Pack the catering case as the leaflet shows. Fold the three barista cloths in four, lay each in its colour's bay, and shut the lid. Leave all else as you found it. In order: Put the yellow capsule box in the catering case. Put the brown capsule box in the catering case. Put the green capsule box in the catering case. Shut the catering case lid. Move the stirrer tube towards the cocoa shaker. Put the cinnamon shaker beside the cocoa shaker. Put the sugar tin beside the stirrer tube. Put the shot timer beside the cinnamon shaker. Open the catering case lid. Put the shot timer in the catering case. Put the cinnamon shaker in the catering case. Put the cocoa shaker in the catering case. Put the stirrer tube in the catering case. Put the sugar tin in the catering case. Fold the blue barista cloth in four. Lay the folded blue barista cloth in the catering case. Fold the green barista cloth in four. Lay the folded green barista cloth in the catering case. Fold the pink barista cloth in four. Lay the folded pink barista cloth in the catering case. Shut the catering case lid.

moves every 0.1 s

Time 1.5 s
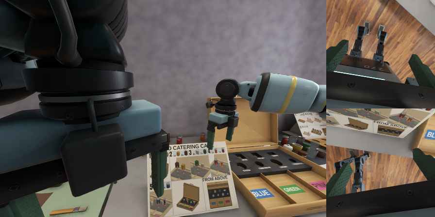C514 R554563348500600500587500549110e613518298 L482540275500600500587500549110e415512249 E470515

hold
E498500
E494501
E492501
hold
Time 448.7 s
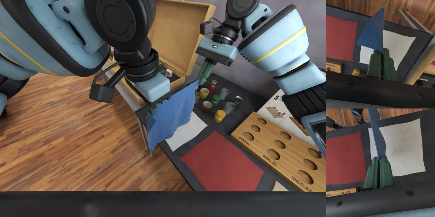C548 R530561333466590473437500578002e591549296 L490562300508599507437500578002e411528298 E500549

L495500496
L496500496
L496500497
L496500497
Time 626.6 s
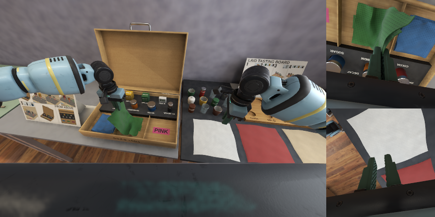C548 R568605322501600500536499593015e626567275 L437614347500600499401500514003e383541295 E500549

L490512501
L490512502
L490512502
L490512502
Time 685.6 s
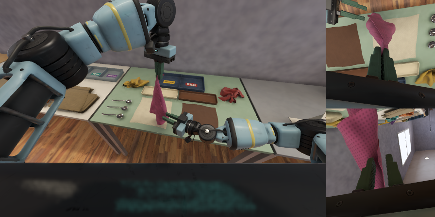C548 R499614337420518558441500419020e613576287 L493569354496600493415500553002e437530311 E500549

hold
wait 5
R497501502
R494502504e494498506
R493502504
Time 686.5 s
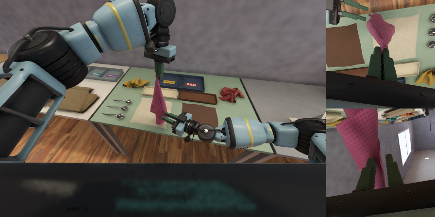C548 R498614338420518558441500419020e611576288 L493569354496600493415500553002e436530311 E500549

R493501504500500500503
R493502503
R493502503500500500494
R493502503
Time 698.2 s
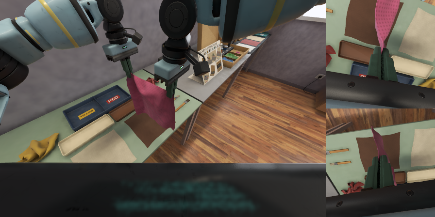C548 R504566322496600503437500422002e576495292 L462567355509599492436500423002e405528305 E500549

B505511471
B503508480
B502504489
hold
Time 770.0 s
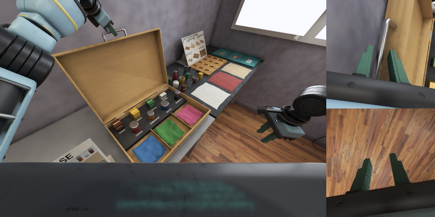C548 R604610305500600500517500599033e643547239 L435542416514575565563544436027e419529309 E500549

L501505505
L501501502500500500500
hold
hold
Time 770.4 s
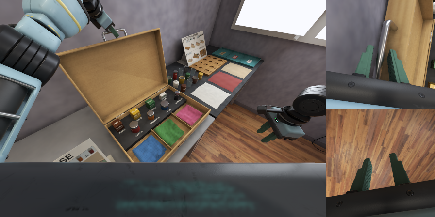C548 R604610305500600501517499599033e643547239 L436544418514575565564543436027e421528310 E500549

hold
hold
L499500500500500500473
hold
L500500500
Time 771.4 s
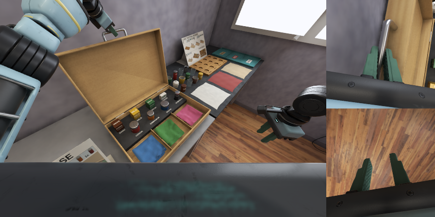C548 R604611305500600500517500599033e643547239 L436543417514575565563544436012e419529309 E500549

L519489481499499499500
L521489479499499499500
L521491480499499499500
L521492480499499499500e491498497
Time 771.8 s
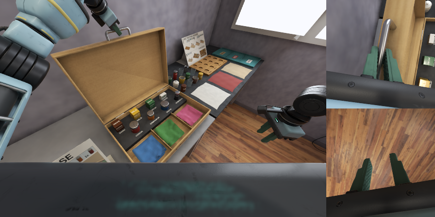C548 R604610305500600501517499599033e643547238 L445540408513576563564543436012e413531308 E500549

L521493480499499499500
L522494480499499499500
L521495480499499499500
L521496480499499499500
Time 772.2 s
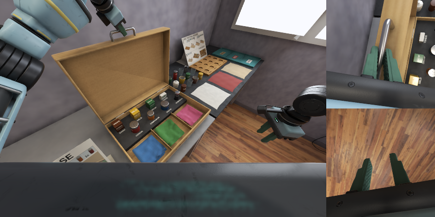C548 R604610305500600501517499599033e643547239 L453539400512578562564541436012e410531308 E500549

L520497480499499499500
L520498480498499498500
L521499480
L521499479499499499500
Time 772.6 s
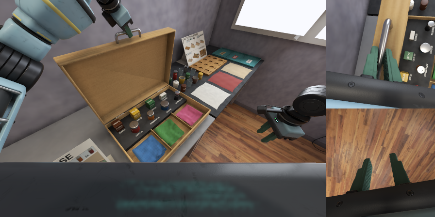C548 R604610305500600500517500599033e643547239 L460538392512579560565540435012e410532307 E500549

L521500480499499499500
L520501480498499499500
L521501480
L520502481499499500500e504498501
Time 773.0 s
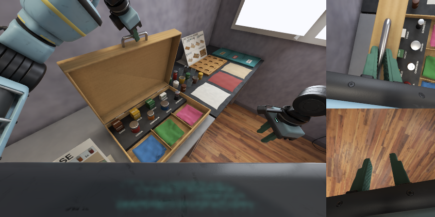C548 R604610305500600500517500599033e643547239 L469539383512580559565538435012e411532308 E500549

L520503481498499500500e505497501
L521503480e506499501
L521504481498499499500e507501502
L521504481e507501502
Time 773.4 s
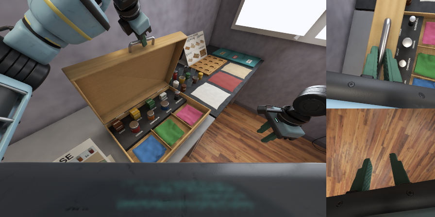C548 R604610305500600501517499599033e643547239 L478542374511582557566537434012e413532309 E500549

L521505481499500499500
L521505481499500499500
L521506481498499499500
L521507481
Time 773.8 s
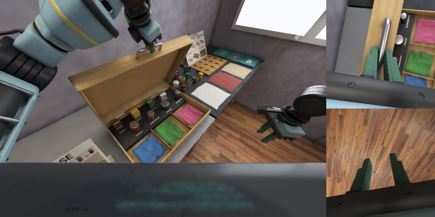C548 R604610305500600500517500599033e643547239 L486545367511583555566535434012e417533309 E500549

L520508482499500500500
L518507483499500500500
L512504490499500499500
hold
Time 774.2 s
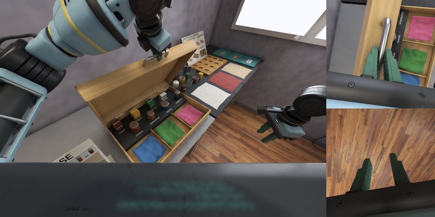C548 R604610305500600500517500599033e643547239 L493549359510584554567534434012e420535310 E500549

hold
L502497500
L503498498
L510503491
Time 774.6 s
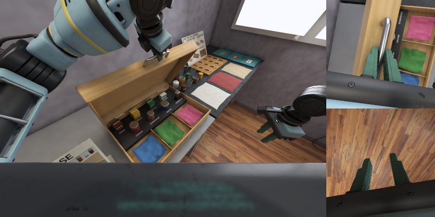C548 R604610305500600500517500599033e643547239 L493549359510584553567534434012e420535310 E500549

L517509484499500499500
L519512481498500499500
L518513482
L518514482498500500500
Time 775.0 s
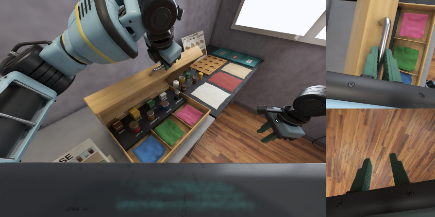C548 R604610305500600500517500599033e643547239 L500555352511585552567533433012e424537311 E500549

L518515482
L517515483498500500500
L517516483497500500500e512505501
L516516483e512505501
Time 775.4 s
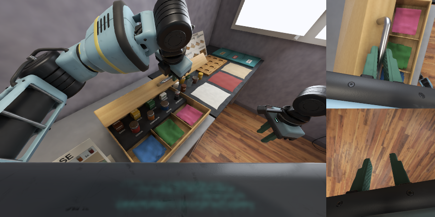C548 R604610305500600500517500599033e643547239 L507562345510586550568531433012e429540312 E500549

L516517483498500500500e510501500
L515518483e508496500
L515518484497500500500e509499500
L515519484e512506501
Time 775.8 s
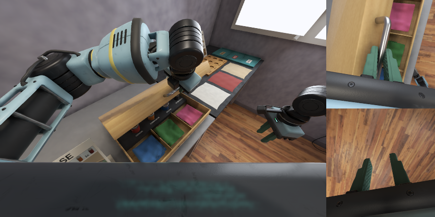C548 R604611305500600500517500599033e643547239 L514571338510587548568530433012e434541312 E500549

L515519485497500500500e513510501
L514519486e513511500
L514520486498500500500e512511499
L514521487498500500500e512511499
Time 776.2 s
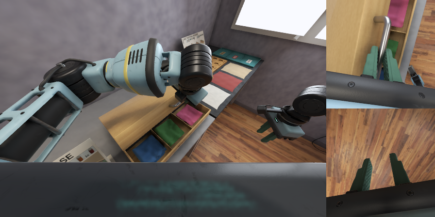C548 R604610305500600501517499599033e643547239 L521581331509588546568528433012e439545313 E500549

L513523488497500500500e511512499
L512523488e510513499
L511522489498500500500e509513499
L511523489e510514498
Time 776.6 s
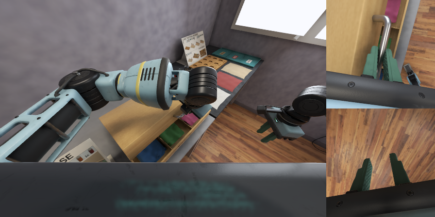C548 R604611305500600500517500599033e643547239 L525591327509589544569526432012e444551312 E500549

L511523490498500500500e510513498
L510524490e509513497
L509523491498500500500e507513498
L505513494498500500500e504507498
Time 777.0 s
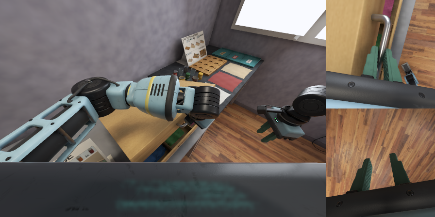C548 R604611305500600500517500599033e643547239 L529603322508590542569525432012e448557311 E500549

hold
hold
hold
L502506497499501500500
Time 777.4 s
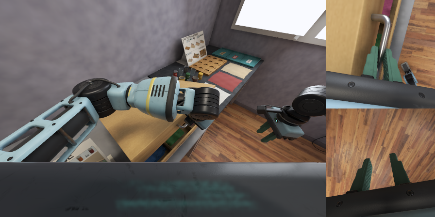C548 R604611305500600500517500599033e643547239 L529603322508591541569525432012e449558311 E500549

L504513495498501500500
L504517494497501500500
L504518495
L504519494497501501500
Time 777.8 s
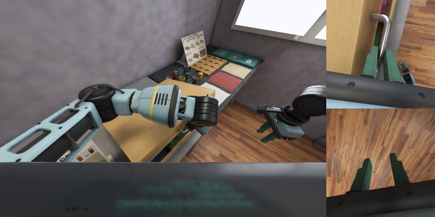C548 R604611305500600500517500599033e643547239 L531610321509591540569523431012e450562310 E500549

L504519495
L504520494498501501500
L504520494
L503519495497501500500
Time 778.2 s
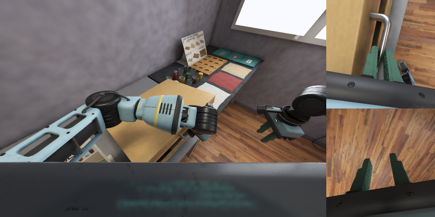C548 R604611305500600500517500599033e643547239 L533621318508592538569522431012e452567308 E500549

L503518496
L502519496498501501500e504507497
L502520496498501501500e504507497
L502520497497501501500e503509497
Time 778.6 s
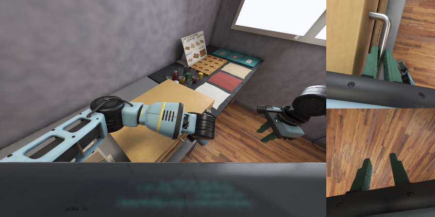C548 R604611305500600500517500599033e643547239 L535630317508593536570521431012e454571306 E500549

L501518498e502509497
L500509499e501504498
L500502499
hold
hold
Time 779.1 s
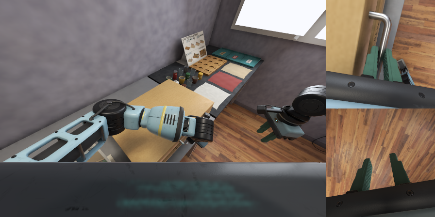C548 R604611305500600500517500599033e643547239 L535634317508593535569520431012e454574305 E500549

hold
hold
L499498499
L499498499498502501500
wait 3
L499500499
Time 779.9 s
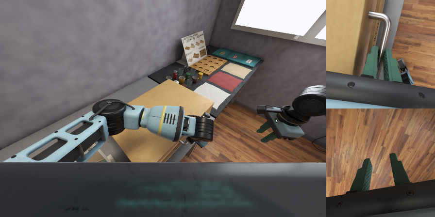C548 R604611305500600500517500599033e643547239 L535634317508593535569520431012e454574305 E500549

L499502499499501501500
L499504499
L499504499
L499503498
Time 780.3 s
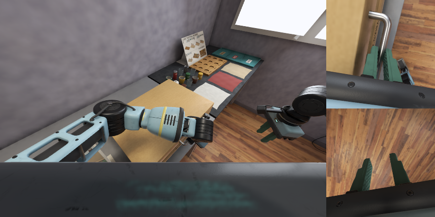C548 R604611305500600500517500599033e643547239 L535635317508593535569520431012e454575305 E500549

L499503498
L499503498
L499503498
L499504498
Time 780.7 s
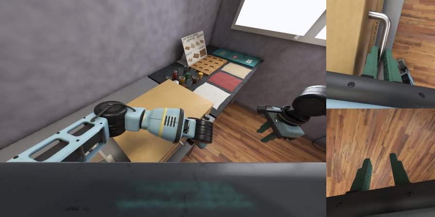C548 R604611305500600500517500599033e643547239 L535636316507593535569520431012e455576305 E500549

L499504498
L499503498
L499499499
hold
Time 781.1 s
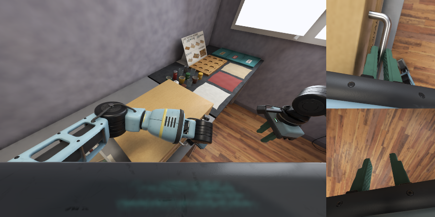C548 R604611305500600500517500599033e643547239 L535637316508593535569520431012e455576305 E500549

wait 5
L499500498
L499501499
hold
hold
L499503499499500500514
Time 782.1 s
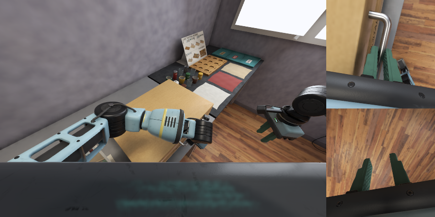C548 R604611305500600500517500599033e643547239 L535637317508593535569520431012e455576305 E500549

L499504499
hold
L500501500
L500501500
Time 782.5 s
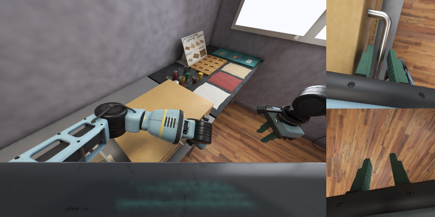C548 R604611305500600500517500599033e643547239 L535638316508594534569520431026e455577304 E500549

hold
hold
hold
L499488496501500500505
L498477492
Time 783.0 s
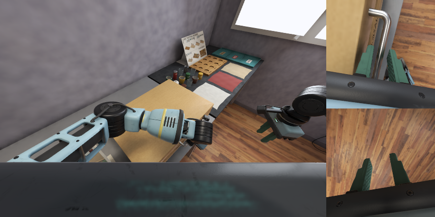C548 R604611305500600500517500599033e643547239 L535635315508593535569520431031e454576305 E500549

L498473491
L499475491500500500504
L500475491
L501476490500500500513
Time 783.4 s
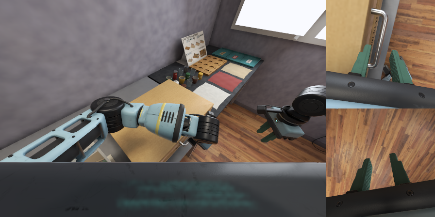C548 R604611305500600500517500599033e643547239 L534624311508593535569520431042e454572306 E500549

L501476489
L501476488500500501514e505486503
L501475487
L500475487500500500513
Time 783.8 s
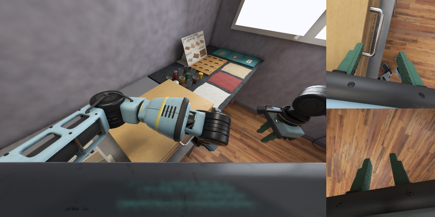C548 R604611305500600500517500599033e643547239 L535613305508593535569521431069e456567307 E500549

L500476487
L500476488500500500514e506481502
L501476488e507472503
L501478489e506472502
